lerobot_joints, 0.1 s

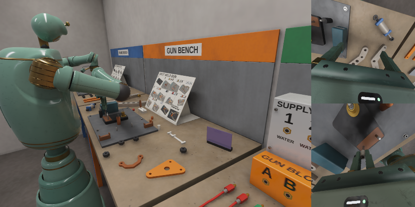R joints 73 2 -82 110 117 -132 2, 310 59 950, 0 0 -100, -50 -86 0, 14. L joints 98 76 -84 138 134 -116 101, 324 299 1044, 0 0 -100, 0 100 0, 110. Torso joints 341. Base. Camera 117 -1027 1287, 44 85 -30, 88 -48 -6
{"right_j1.pos": 72.7, "right_j2.pos": 1.6, "right_j3.pos": -82.0, "right_j4.pos": 109.8, "right_j5.pos": 117.1, "right_j6.pos": -131.7, "right_j7.pos": 2.1, "right_grip.pos": 13, "left_j1.pos": 98.1, "left_j2.pos": 76.4, "left_j3.pos": -84.2, "left_j4.pos": 138.1, "left_j5.pos": 134.4, "left_j6.pos": -116.1, "left_j7.pos": 100.7, "left_grip.pos": 100, "t1.pos": 341.4, "forward.pos": 0.0, "left.pos": 0.0, "turn_left.pos": 0.0}

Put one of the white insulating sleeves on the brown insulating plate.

{"right_j1.pos": 72.4, "right_j2.pos": 1.8, "right_j3.pos": -81.7, "right_j4.pos": 109.7, "right_j5.pos": 117.2, "right_j6.pos": -131.5, "right_j7.pos": 1.7, "right_grip.pos": 0, "left_j1.pos": 98.1, "left_j2.pos": 76.3, "left_j3.pos": -84.2, "left_j4.pos": 138.0, "left_j5.pos": 134.4, "left_j6.pos": -116.1, "left_j7.pos": 100.7, "left_grip.pos": 100, "t1.pos": 341.4, "forward.pos": 0.0, "left.pos": 0.0, "turn_left.pos": 0.0}
